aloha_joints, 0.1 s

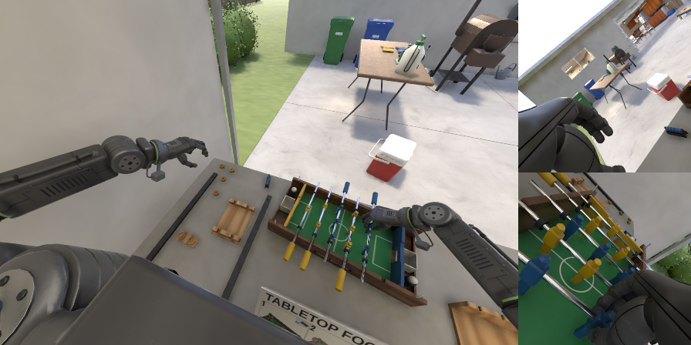R joints 41 47 -53 75 95 -60 -71, 531 -254 72, 7 -2 -100, 22 98 0, 13, tips 12 27 105, 21 51 107, 5 53 106, -9 36 47, -19 35 43. L joints 102 107 -112 129 74 -23 7, 433 358 290, 38 -14 -91, -86 32 -41, 35, tips 13 -16 104, 20 -63 106, 5 -63 105, -8 -33 56, -18 -33 50. Torso joints 793. Base. Camera 126 30 681, 62 24 -75, 36 -93 0
[1.772, 1.876, -1.949, 2.257, 1.300, -0.402, 0.121, 0.43, 0.013, -0.016, 0.104, 0.020, -0.063, 0.106, 0.005, -0.063, 0.105, -0.008, -0.033, 0.056, -0.018, -0.033, 0.050, 0.721, 0.829, -0.927, 1.309, 1.651, -1.039, -1.240, 0.16, 0.012, 0.027, 0.105, 0.021, 0.051, 0.107, 0.005, 0.053, 0.106, -0.009, 0.036, 0.047, -0.019, 0.035, 0.043, 0.793, 0.000, 0.000, 0.000]

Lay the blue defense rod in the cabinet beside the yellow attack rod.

[1.772, 1.877, -1.950, 2.257, 1.299, -0.403, 0.122, 0.43, 0.013, -0.016, 0.104, 0.020, -0.063, 0.106, 0.005, -0.063, 0.105, -0.008, -0.033, 0.056, -0.017, -0.033, 0.050, 0.738, 0.847, -0.922, 1.341, 1.653, -1.063, -1.208, 0.22, 0.012, 0.022, 0.104, 0.021, 0.055, 0.106, 0.005, 0.055, 0.105, -0.009, 0.036, 0.047, -0.018, 0.036, 0.043, 0.793, 0.000, 0.000, 0.000]
